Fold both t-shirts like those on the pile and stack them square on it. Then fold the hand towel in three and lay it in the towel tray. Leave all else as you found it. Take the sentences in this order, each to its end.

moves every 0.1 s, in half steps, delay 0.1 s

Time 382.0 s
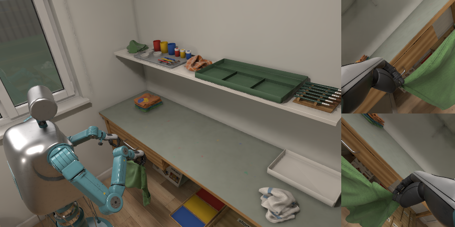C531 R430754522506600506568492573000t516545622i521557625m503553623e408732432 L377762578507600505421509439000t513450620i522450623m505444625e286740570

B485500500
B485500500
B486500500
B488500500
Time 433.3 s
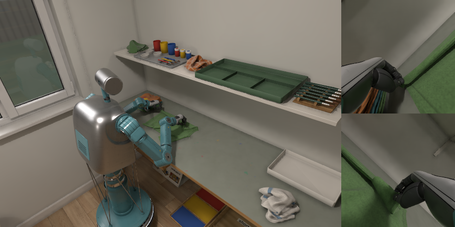C531 R502752622532589533562453563000t514546621i521558625m503555624e467746522 L453756690532591525427541444000t513448620i522450623m505442625e353747650

R484508487497500504500 L496506497498500502500
R481510484495500503500 L496506497
R479510482495500503500 L496506497497500504500
R479510482497500504500 L496508497
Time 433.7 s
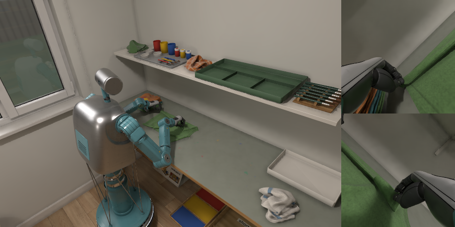C531 R498754619531590532563456564000t514546621i521558625m503555624e466747520 L453757689531592524427539444000t513448620i522450623m505442626e353747650

R484508487497502504500 L496506497
R487504491497502504500 L496504497500500502500
R493502495498500502500
hold
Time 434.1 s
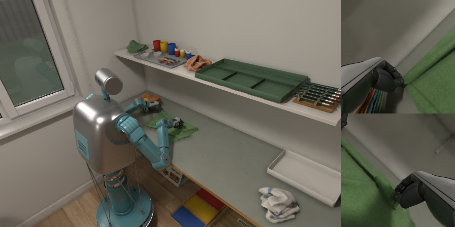C531 R495755617529591530564459565000t514546621i521558625m503555624e464748518 L452758689530593523426537444000t513448620i522450623m505442626e352747650

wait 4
Ri499475488 Lt507475484
Rt504521489i499480491m502491496 Lt506483490i498514493m499511494
Rt502504498i500491497m501497499 L502502500t504501500i499502499m499505498
Rt500492503i499499500m501502501 Lt503514505i500494502m499500500
Rt499490503i498500501m500502501 Lt503516505i500492502
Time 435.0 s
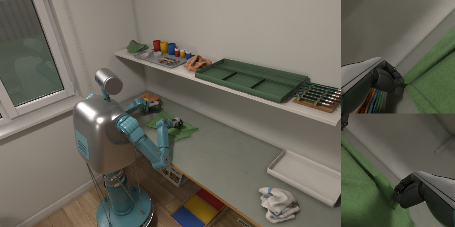C531 R495756616529591529564459565000t516545621i523558625m504556624e464748518 L452758689529593523426537444000t512449620i521450623m504442625e353747650

Rt500490503m500502501 Lt504517504i500492502
Rt500492501i500502500m500503500 L500500498m500499500
Rt500493500i500506500m500506500 L498500498t500511501i500492501m500494500
R500498498t500499500i500502500m500502500 L497498495t499502500i500497500m500497500
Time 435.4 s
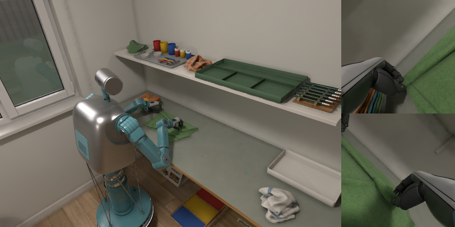C531 R495755616529591529564459565009t515534625i521558626m504558625e464748518 L452759689530593523426537444009t516466624i521442625m504442626e353747650

R499496496t500496500i500506500m500506500 L497498495498498500500t499504500i500494500m500493500
R497494495498500502500t500498500i500502500m500503500e509494498 L497496495498498502500t500499500i500499500m500498500
R495486495493500507500t500493500i500508500m500508500e517490509 L498486491495500507500t500505500i500494500m500493500
R493474493490500510500t500498500i500502500m500501500e520490520 L496476489492500511500t500501500i500499500m500499500
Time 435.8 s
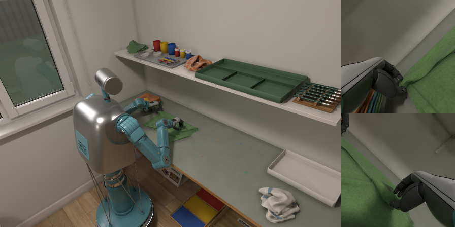C531 R494755616528591529564459565019t515530624i521564626m504564625e465748517 L451758688529593522427536443020t515471625i521436626m504436626e353747650

R491468492490500510500t500494500i500506500m500505500 L494472489492500511500t500506500i500494500m500494500
R489470494492500509500t500495500i500505500m500505500 L493472493494500509500t500506500i500494500m500495500
R493482496 L495480495m500495500
hold
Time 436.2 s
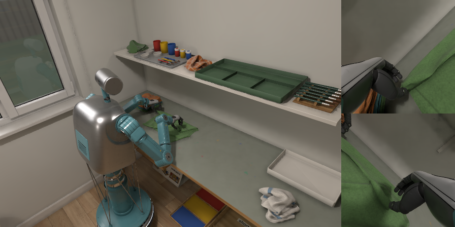C531 R492749614522595523567468567031t515524624i521570626m504570625e468746522 L450753686522596517424528441031t515476625i521430626m504430626e356745652

R500500500498500500500
hold
hold
R502494500e492498500 L502492502
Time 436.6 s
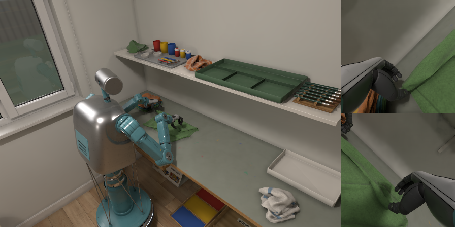C531 R492748614522595522567469568035t515522624i521572626m504572625e469746522 L450752685522596517424528441036t515478625i521427626m504428626e356745653

R502478500e474494507 L502476502e506482491
R500460498e459484510 L500458500e508470481
R498452498502500498500e457476514 L498452500e509462477
R500452500e458472514 L500452500e508460479
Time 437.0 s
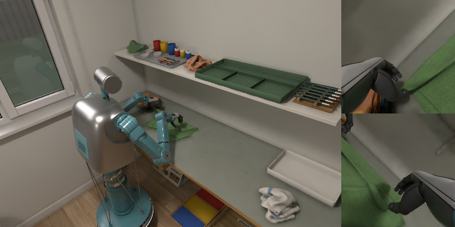C531 R492744614522595522567469568035t515522624i521572626m504572625e464744524 L450747686522596517424528441036t515478625i521427626m504428626e358741651

R500460500500500500500e460472515 L500460500e508462479
R502474500e461472511 L500474500e502466478
R500490500498500500500e468488508 Le503482482
R500500500e482500507
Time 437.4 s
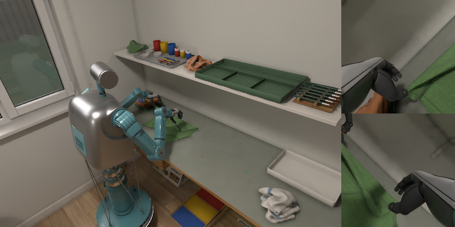C531 R492735614522595523567469568035t515522624i521572626m504572625e456738527 L450738686522596517424528441036t515478625i521427626m504428626e359733647

L502504500
L502498502
hold
hold
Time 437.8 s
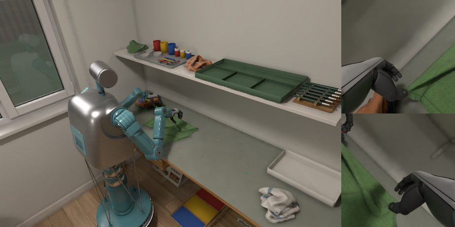C531 R492735614522595522566469568035t515522624i521572626m504572625e454738527 L450739686522596517424528441036t515478625i521427626m504428626e359733645

hold
hold
hold
R492502490497502504500 L489502486498500502500
R480506480495504507500 L478504467495502505500
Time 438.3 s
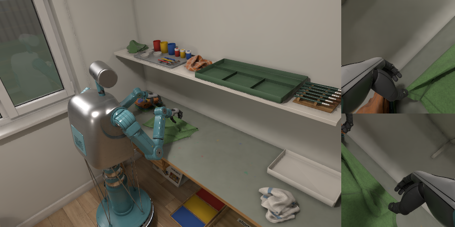C531 R492735614522595522567469568035t515522624i521572626m504572625e454738527 L450738685522596517424528441036t515478625i521427626m504428626e359732645

R469508470492506509500 L465506448494504509500
R462510464490506510500 L457508437492504511500
R459512459489506512500 L454508432492504511500
R457510457489508514500 L454506432492504511500
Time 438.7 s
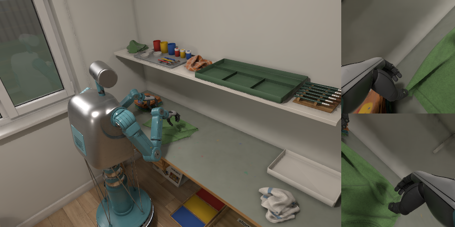C531 R485737607516598515571478567035t515522624i521572626m504572625e451739526 L442740674516598512421520442036t515478625i521427626m504428626e355735642

R457510457487508514500 L454506434492506511500
R459512459487508514500 L454508434491506513500
R461514458487508512500 L454510432491504513500
R466514457487506512500e498502481 L456510432492504511500
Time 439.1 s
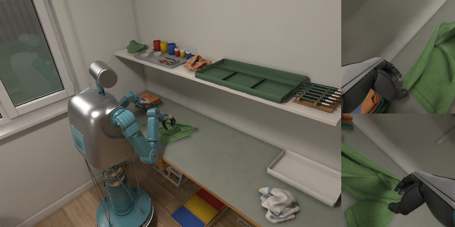C531 R477739598508599508576489564035t515522624i521572626m504572625e446741524 L433741661510599507418512444036t515478625i521427626m504428626e350738638

R470512464490506510500e503500482 L464506444494504509500
R477508473492504509500 L474502458494504509500
R484504487 L484500477
hold
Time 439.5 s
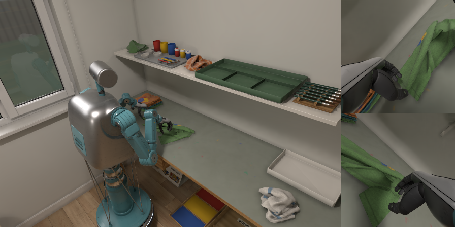C531 R470742590501600501579499561035t515522624i521572626m504572625e445742521 L425743649504600502416504445036t515478625i521427626m504428626e346740634

hold
hold
hold
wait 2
L508484514500500498500
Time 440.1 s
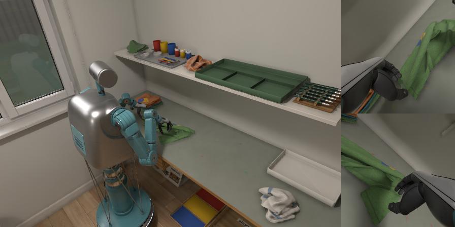C531 R470742590500600500579500561035t515522624i521572626m504572625e445742521 L424742648503600502416503446036t515478625i521427626m504428626e346740633

L515466527503498496500
L524452541503498496500
L529442549505498497500
L532444555505496495500
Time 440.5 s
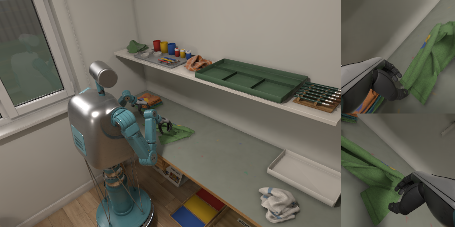C531 R470742590500600500579500561035t515522624i521572626m504572625e445742521 L427736653505600503417506445036t515478625i521427626m504428626e352738637

L532454557504496493500
L534466558503496494500
L534474556505496495500
L534478556505496493500
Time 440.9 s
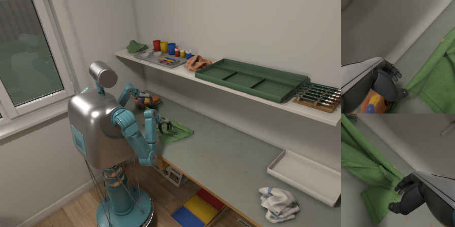C531 R470742590500600500579500561035t515522624i521572626m504572625e445742521 L434727665508600506418510443036t515478625i521427626m504428626e361733645

L534482558505496493500
L536486558505494495500
L540490557505494495500
L542498555505496495500
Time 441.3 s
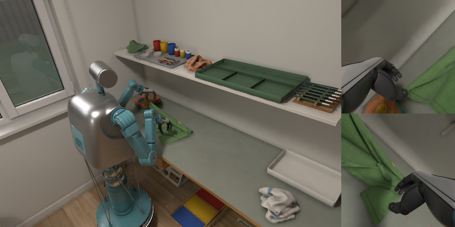C531 R470742590500600500579500561035t515522624i521572626m504572625e445742521 L442723677512599509421515441036t515478625i521427626m504428626e366728649

L543506553503498494500
L546516554503500494500
L548524554505500495500e509482516
L545530552505500495500e502480523
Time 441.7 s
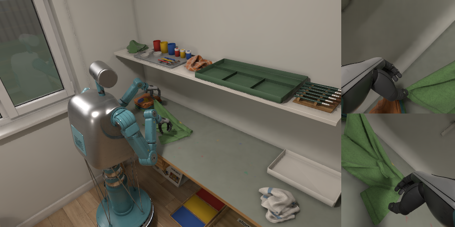C531 R470742590500600500579500561035t515522624i521572626m504572625e445742521 L451724689515598511422519440036t515478625i521427626m504428626e370724652

L539530548505500495500e502480519
R500500500 L535530541503500494500
L530532534503500494500
L527532530
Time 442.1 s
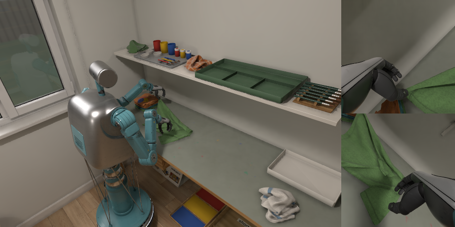C531 R470742590500600500579500561035t515522624i521572626m504572625e445742521 L460730700517597514423522440036t515479625i521427626m504428626e372719656

L525532529503500496500
L526532525503500496500e509488508
L526536523503500496500t499500499e506484513
R500500500 L522540523
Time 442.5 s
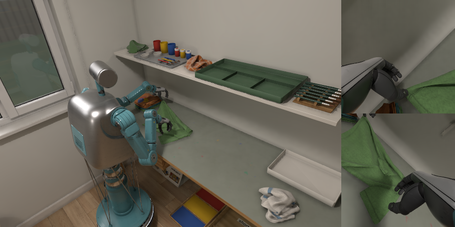C531 R470742590500600500579500561035t515522624i521572626m504572625e445742520 L466736706520597516424525441036t515479625i521427626m504428626e375717656

L519538520502500498500
L514534513
L511526508502500498500
L506514503
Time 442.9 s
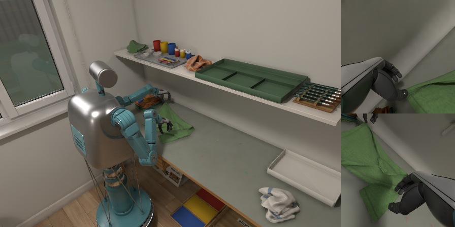C531 R470742590500600500579500561035t515522624i521572626m504572625e445742521 L470744710521596517424526441036t515479624i521427626m504428626e377715657

L502504500500500498500
hold
Lt500500501
hold
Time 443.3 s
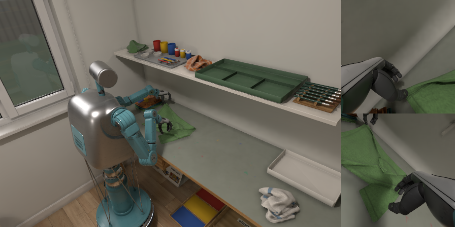C531 R470742590500600500579500561035t515522624i521572626m504572625e445742520 L471746710522596517424528441037t515479624i521427626m504428626e378715656

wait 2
R505504515500496500500
R512508533500492500500t501500500i500499500m500499500
R517510548500488500500e524492525
R521510559500484500500t500501500i500499500m500499500e533488527
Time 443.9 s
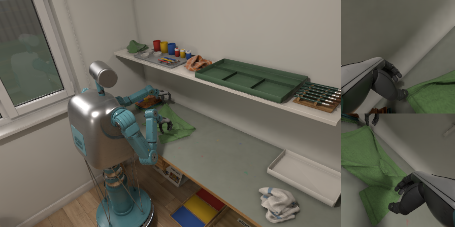C531 R471743593500600500577500564035t515522624i521572626m504572625e445741522 L471746710522596517424528441037t515479625i521427626m504428626e378715656

R522512563500482500500t500501500m500499500e531486530
R520512565502482500500i500499500m501500500e533482529
R522512563502480500500t500501500m500499500
R527512562500480500500i500499500m499500500
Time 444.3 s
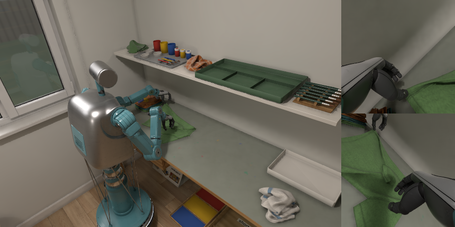C531 R475745604500600499570500571034t515522624i521571626m504571625e452738529 L471746710522596517424528441037t515479625i521427626m504428626e378715656

R524512564502482500500t500505499i500497499m500499499e539476530
R522512563502482500500t500501500i500499500m500499500e542472527
R520512553502486500500t500503500i500497500e528478526
R514508542502488500500t500506499i500496499m500498500
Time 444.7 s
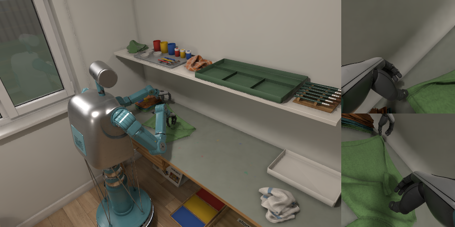C531 R480748618500600499560501580029t515525624i521569625m504570625e460733536 L471746710522596517424528441037t515479625i521427626m504428626e378715656

R508504524t500499500i500501500m500499500
R502500509
hold
hold
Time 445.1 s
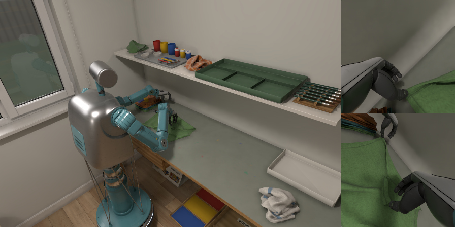C531 R482749625499600500554501584028t515526624i521568625m504569625e462731539 L471746710522596517424528441037t515479625i521427626m504428626e378715656

hold
R502504502500508500500e506496499
R501508504500518500500e512492502
R503512507500528498500t500504500i500497500m500499500e511492506
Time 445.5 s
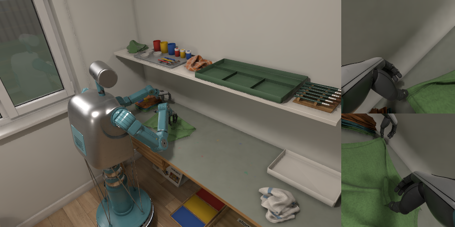C531 R482749625499600500556500583029t515525624i521569625m504569625e462731539 L471746710522596517424528441037t515479625i521427626m504428626e378715656

R504516509500534500500t500501500i500499500e506492511
R504518509500536500500t500504500i500497500m500499500e503490517
R500518508500536500500t500499500i500499500m500501500e500492518
R499518506500536498500i500501500m500499500e492498519
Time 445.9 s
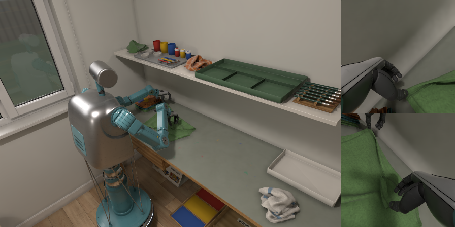C531 R483753627500600500573500568026t515527624i521567625m504568625e464729541 L471746710522596517424528441037t515479625i521427626m504428626e378715656

R500516502500534498500t500499500i500501500
R498516500500526500500i500499500
R498518498500520500500t500501500m500499500
R500514500500514500500t500504499i500497499
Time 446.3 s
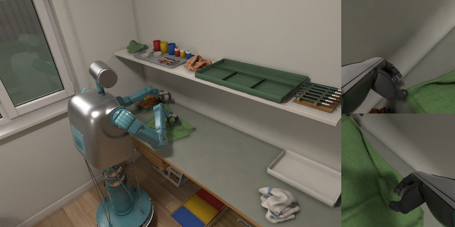C531 R483756628500600500587500549026t515526624i521567625m504567625e461729545 L471746710522596517424528441037t515479625i521427626m504428626e378715656

R500510500500510500500t500501500i500499500
Rt500504500i500497500m500499500
R500502500t501507498i500495499m500498499
Rt500499500i500501500m500500501
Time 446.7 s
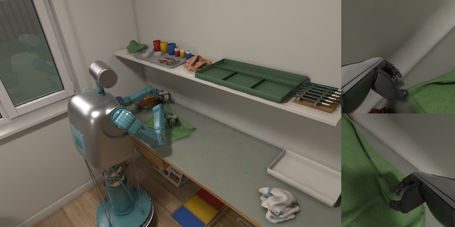C531 R483758627500600500591500542023t515528624i521565625m504567625e459730546 L471746710522596517424528441037t515479625i521427626m504428626e378715656

Rm500500501
Ri500504501
hold
R500504500
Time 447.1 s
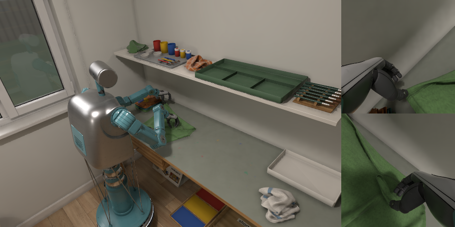C531 R483759627500600500591500542023t515528624i521566625m504566626e459730546 L471746710522596517424528441037t515479625i521427626m504428626e378715656

R500508500
R500508500
R500506500
R500506500
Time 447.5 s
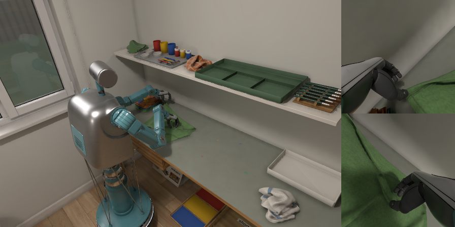C531 R483760628500600500591500542023t515528624i521566626m504566626e459730546 L471746710522596517424528441037t515479625i521427626m504428626e378715656

hold
R500504500
R500506500
hold
